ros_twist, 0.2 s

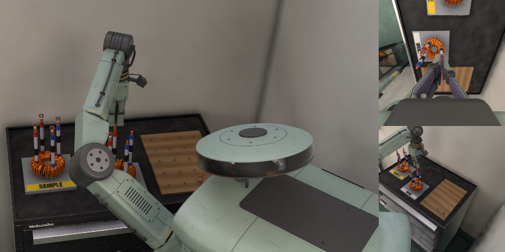R 663 -192 198, 0 0 -100, 76 -66 0, 1. Base. Camera -288 1022 1244, 41 -72 -56, -83 -56 10

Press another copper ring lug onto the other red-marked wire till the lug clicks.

twist: {linear: {x: 0.000, y: -0.001, z: -0.012}, angular: {x: 0.00, y: 0.00, z: 0.00}}
gripper: {position: 0.000}
cmd_vel: {linear: {x: 0.000, y: 0.000}, angular: {z: 0.00}}
